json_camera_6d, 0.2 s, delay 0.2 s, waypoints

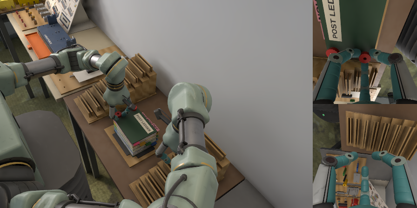R 58 155 731, -6 68 73, 98 -12 19, 35, tips 0 -25 146, 22 13 146, -22 13 147. L -148 39 996, -5 68 73, -31 68 -66, 23, tips 0 19 147, 16 -9 147, -18 -10 147. Base. Camera 870, 5 -68 -73
{"right": {"position": [0.058, 0.155, 0.731], "rotation": [-0.212, -0.724, 0.656, 0.975, -0.117, 0.187], "gripper": 0.035, "thumb": [0.000, -0.025, 0.146], "index": [0.022, 0.013, 0.146], "middle": [-0.022, 0.013, 0.147]}, "left": {"position": [-0.148, 0.039, 0.996], "rotation": [0.950, 0.256, -0.176, -0.307, 0.685, -0.661], "gripper": 0.023, "thumb": [0.000, 0.019, 0.147], "index": [0.016, -0.009, 0.147], "middle": [-0.018, -0.010, 0.147]}, "base": [0.000, 0.000, 0.000]}

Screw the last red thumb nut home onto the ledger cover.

{"right": {"position": [0.058, 0.155, 0.730], "rotation": [-0.206, -0.725, 0.657, 0.977, -0.110, 0.185], "gripper": 0.035, "thumb": [0.000, -0.025, 0.146], "index": [0.022, 0.013, 0.147], "middle": [-0.022, 0.013, 0.146]}, "left": {"position": [-0.148, 0.038, 0.996], "rotation": [0.867, -0.331, 0.373, 0.496, 0.654, -0.571], "gripper": 0.034, "thumb": [0.000, 0.025, 0.147], "index": [0.022, -0.013, 0.147], "middle": [-0.021, -0.012, 0.147]}, "base": [0.000, 0.000, 0.000]}
